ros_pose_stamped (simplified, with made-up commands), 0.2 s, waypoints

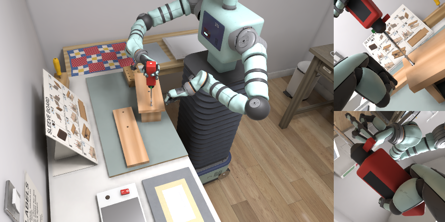R 464 149 1186, 47 88 -6, -88 47 1, 18, tips 12 26 102, 17 67 109, 3 46 104. L 385 178 1021, 34 -13 -93, -93 6 -35, 0, tips 18 -37 68, 14 -40 105, 6 -36 63. Base. Camera 803 979 1867, -33 -63 -70, -91 42 5
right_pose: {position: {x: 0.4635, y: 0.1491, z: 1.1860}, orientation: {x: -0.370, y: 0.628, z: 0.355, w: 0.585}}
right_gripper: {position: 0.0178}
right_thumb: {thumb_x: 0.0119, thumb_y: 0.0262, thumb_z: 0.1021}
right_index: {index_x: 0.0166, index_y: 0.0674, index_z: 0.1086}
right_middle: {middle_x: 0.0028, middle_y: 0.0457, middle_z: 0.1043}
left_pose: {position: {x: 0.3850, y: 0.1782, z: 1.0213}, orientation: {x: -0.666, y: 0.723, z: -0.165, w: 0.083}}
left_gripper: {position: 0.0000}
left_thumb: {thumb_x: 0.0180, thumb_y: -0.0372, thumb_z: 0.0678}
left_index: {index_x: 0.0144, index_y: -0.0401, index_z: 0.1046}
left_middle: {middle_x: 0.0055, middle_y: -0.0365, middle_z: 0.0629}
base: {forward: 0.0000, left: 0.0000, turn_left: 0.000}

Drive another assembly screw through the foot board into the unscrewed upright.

right_pose: {position: {x: 0.4632, y: 0.1491, z: 1.1843}, orientation: {x: -0.371, y: 0.629, z: 0.354, w: 0.585}}
right_gripper: {position: 0.0033}
right_thumb: {thumb_x: 0.0177, thumb_y: 0.0630, thumb_z: 0.0822}
right_index: {index_x: 0.0161, index_y: 0.0509, index_z: 0.1066}
right_middle: {middle_x: 0.0036, middle_y: 0.0373, middle_z: 0.1007}
left_pose: {position: {x: 0.3848, y: 0.1781, z: 1.0214}, orientation: {x: -0.666, y: 0.723, z: -0.165, w: 0.084}}
left_thumb: {thumb_x: 0.0180, thumb_y: -0.0371, thumb_z: 0.0677}
left_index: {index_x: 0.0141, index_y: -0.0409, index_z: 0.1050}
left_middle: {middle_x: 0.0055, middle_y: -0.0364, middle_z: 0.0628}
base: {forward: 0.0002, left: -0.0002, turn_left: 0.000}
